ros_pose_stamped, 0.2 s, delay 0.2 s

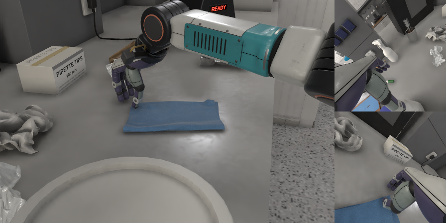R 606 -655 17, 4 -2 -100, 89 -44 5, 30, tips 15 25 122, 21 70 123, 4 70 123, -13 71 120, -28 72 108. L 566 -95 226, 0 0 -100, -100 0 0, 93, tips 15 10 122, 21 -103 119, 4 -105 123, -13 -106 119, -28 -102 98. Camera 320 -94 326, 28 -83 -48, -95 -31 -2
right_pose: {position: {x: 0.6057, y: -0.6554, z: 0.0167}, orientation: {x: 0.850, y: 0.527, z: 0.012, w: 0.020}}
right_gripper: {position: 0.0298}
right_thumb: {thumb_x: 0.0146, thumb_y: 0.0251, thumb_z: 0.1221}
right_index: {index_x: 0.0206, index_y: 0.0699, index_z: 0.1226}
right_middle: {middle_x: 0.0041, middle_y: 0.0701, middle_z: 0.1226}
right_ring: {ring_x: -0.0127, ring_y: 0.0706, ring_z: 0.1197}
right_little: {little_x: -0.0278, little_y: 0.0725, little_z: 0.1079}
left_pose: {position: {x: 0.5660, y: -0.0946, z: 0.2264}, orientation: {x: 0.707, y: -0.707, z: 0.000, w: 0.000}}
left_gripper: {position: 0.0931}
left_thumb: {thumb_x: 0.0150, thumb_y: 0.0097, thumb_z: 0.1220}
left_index: {index_x: 0.0212, index_y: -0.1034, index_z: 0.1190}
left_middle: {middle_x: 0.0040, middle_y: -0.1050, middle_z: 0.1229}
left_ring: {ring_x: -0.0125, ring_y: -0.1056, ring_z: 0.1194}
left_little: {little_x: -0.0284, little_y: -0.1015, little_z: 0.0984}

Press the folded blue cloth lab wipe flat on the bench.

right_pose: {position: {x: 0.6055, y: -0.6555, z: 0.0131}, orientation: {x: 0.850, y: 0.526, z: 0.012, w: 0.023}}
right_gripper: {position: 0.0302}
right_thumb: {thumb_x: 0.0166, thumb_y: 0.0243, thumb_z: 0.1226}
right_ring: {ring_x: -0.0127, ring_y: 0.0711, ring_z: 0.1191}
right_little: {little_x: -0.0277, little_y: 0.0725, little_z: 0.1081}
left_pose: {position: {x: 0.5654, y: -0.0943, z: 0.2266}, orientation: {x: 0.707, y: -0.707, z: 0.000, w: 0.000}}
